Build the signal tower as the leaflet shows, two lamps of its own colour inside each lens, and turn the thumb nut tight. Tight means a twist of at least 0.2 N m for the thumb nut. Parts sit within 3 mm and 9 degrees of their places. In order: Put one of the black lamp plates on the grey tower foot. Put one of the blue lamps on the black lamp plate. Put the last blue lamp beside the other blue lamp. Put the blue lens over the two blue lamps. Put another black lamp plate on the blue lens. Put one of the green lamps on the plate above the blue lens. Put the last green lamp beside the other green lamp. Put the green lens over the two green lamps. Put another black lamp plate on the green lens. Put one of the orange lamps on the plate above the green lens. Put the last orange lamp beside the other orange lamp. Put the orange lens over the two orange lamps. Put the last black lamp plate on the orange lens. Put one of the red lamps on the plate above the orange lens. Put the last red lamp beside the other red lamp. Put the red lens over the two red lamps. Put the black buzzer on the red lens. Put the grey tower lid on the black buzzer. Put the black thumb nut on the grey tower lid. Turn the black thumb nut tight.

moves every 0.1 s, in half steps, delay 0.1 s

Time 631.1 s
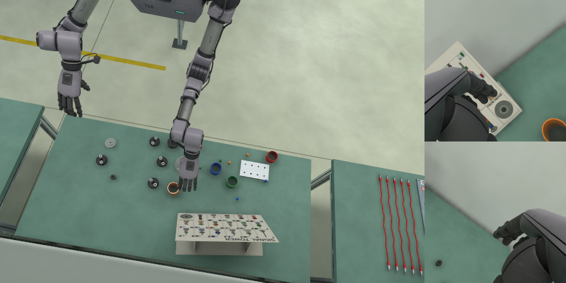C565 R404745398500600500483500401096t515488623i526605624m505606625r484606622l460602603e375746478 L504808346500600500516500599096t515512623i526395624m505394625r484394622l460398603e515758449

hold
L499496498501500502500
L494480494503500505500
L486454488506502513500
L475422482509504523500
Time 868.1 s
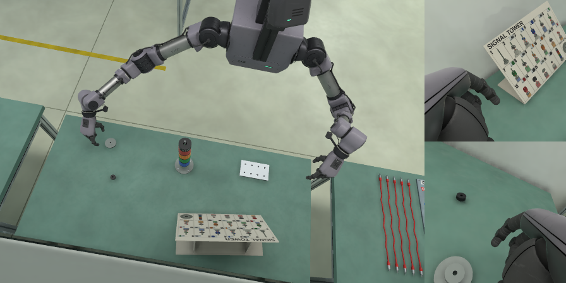C565 R394850408520598497471503404045t515505622i524587623m505543574r489540566l473537560e453774475 L643786349478597512539497592048t515497624i524410626m505457574r489460566l473462559e692784427

R550562493
R538556493
R520542495
R505520497
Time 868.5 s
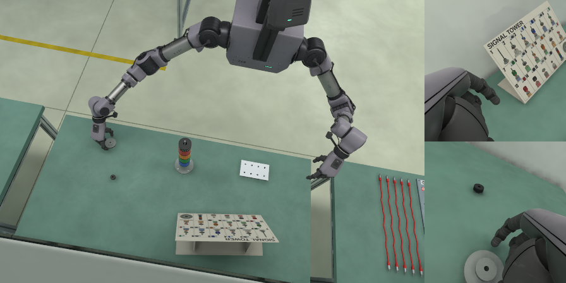C565 R402861407520598497471502404045t515505622i524587623m505543574r489540566l473537560e457780475 L643785349478597512539497592048t515497624i524410626m505457574r489460566l473462559e692784427

hold
hold
hold
R501504502t500502498i500499498
R501508502t500505493i500495493
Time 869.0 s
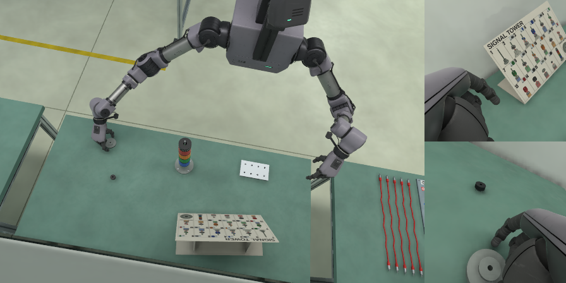C565 R402862406520598496471502404045t515505621i524587623m505543574r489540566l473537560e457781474 L643785348478597512539497592048t515497624i524410626m505457574r489460566l473462559e692784427

R503510501
R504508500t500505493i500495493
R500504500t500505493i500496493
Rt500505494i500496494
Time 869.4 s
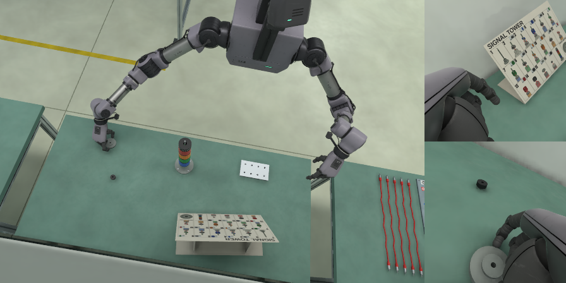C565 R402863407520598497471502404034t515512612i524580613m505543574r489540566l473537560e458781473 L643785349478597512539497592048t515497624i524410626m505457574r489460566l473462559e692784427

Rt500502501i500499501
Rt500503503i500497503m500500498r500500498l500500499
Ri500497502m500500497r500500497l500500497
R503500501t500505499i500496498m500500497r500500497
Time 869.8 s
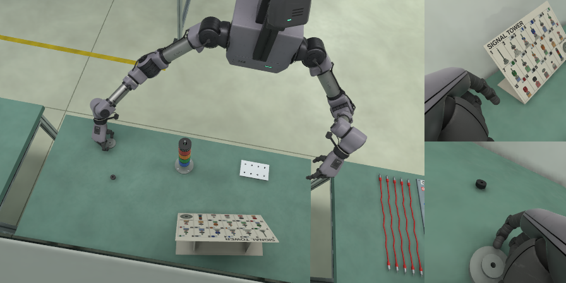C565 R402863406520598496471502404031t515514612i524578613m505543573r489540565l473538558e458781473 L643785348478597512539497592048t515497624i524410626m505457574r489460566l473462559e692784427

R503484501m500500497r500500497l500500498
R504464500m500500497l500501498
R516434492500496500500i500496499r500501498
R539416483499490498500t501505499i500495499m500500497r500501498l500501498
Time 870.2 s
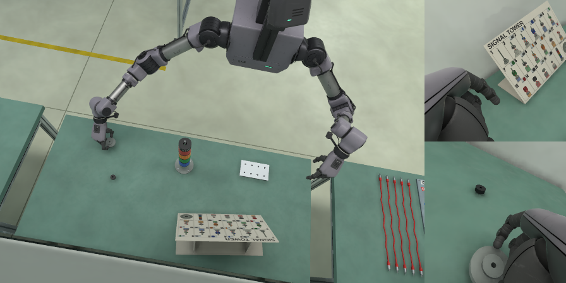C565 R403855406520598497472503404030t515515611i524578612m505543569r489540561l473538556e455778482 L643785349478597512539497592048t515497624i524410626m505457574r489460566l473462559e692784427

R562420474499486498500i500494499r500501498l500501498
R577430469499484498500t501506499i500493499m500501498r500501498
R584432465499482498500t501507499i500492498m500501498r500501498l500501498
R586430464499480498500
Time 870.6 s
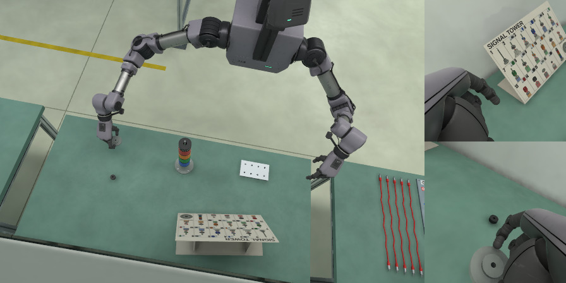C565 R417841401520598499482502402031t515515611i524578612m505544566r488542559l473539554e450769491 L643785349478597512539497592048t515497624i524410626m505457574r489460566l473462559e692784427

R580432466500480500500t500508498i499491497m500500497r500501498l500501498
R580432466500480500500
R581432465501482497500
R584430465501482497500
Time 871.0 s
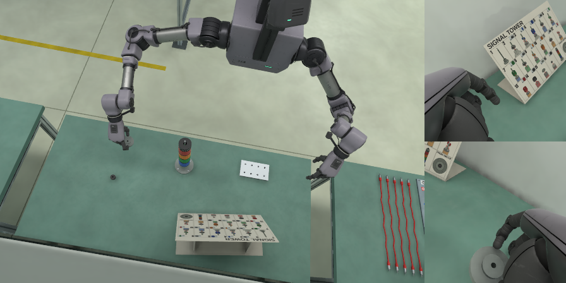C565 R437824392520598502498503400031t515515611i524578612m505544563r488543557l472540551e445756493 L643786349478597512539497592048t515497624i524410626m505457574r489460566l473462559e692784427

R584430465499480498500
R584430465499480498500
R581432465499480498500
R581434465500482500500
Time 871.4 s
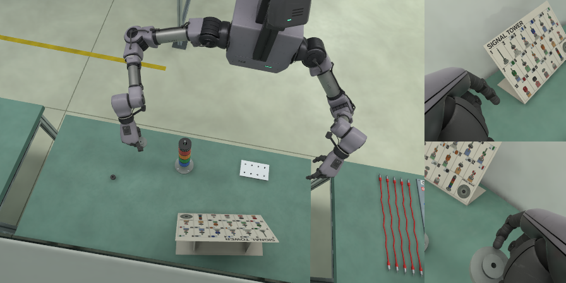C565 R454810385520598505512502401031t515515611i524578612m505544563r488543557l472540551e446760489 L643786349478597512539497592048t515497624i524410626m505457574r489460566l473462559e692784426

R583430464500482500500
R586430464500480500500
R582432466502480499500
R584432465502480499500
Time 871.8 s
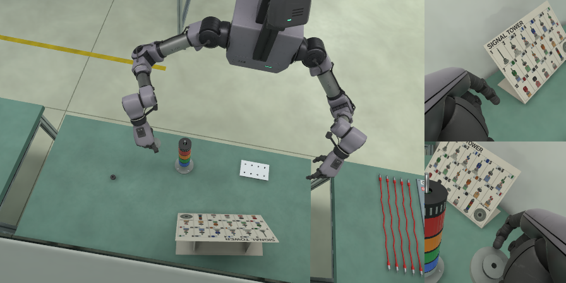C565 R472794378519598507526502403031t515515611i524577612m505544563r488543557l472540551e455777473 L643786349478597512539497592048t515497624i524410626m505457574r489460566l473462559e692785426

R581434465500482500500
R578436467500482500500
R562450474502486499500
R541466482502490499500
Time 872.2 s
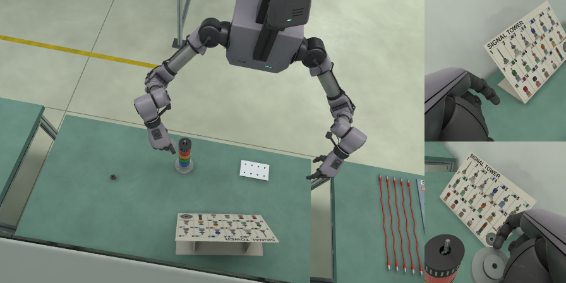C565 R488782371518598509537502407031t515515611i524577612m505544563r488543557l472540551e470787450 L643785348478597512539497592048t515497624i524410626m505457574r489460566l473462559e692785426

R521484492500494500500t502509499m500501499r500500499l500500499
hold
R500500500
hold
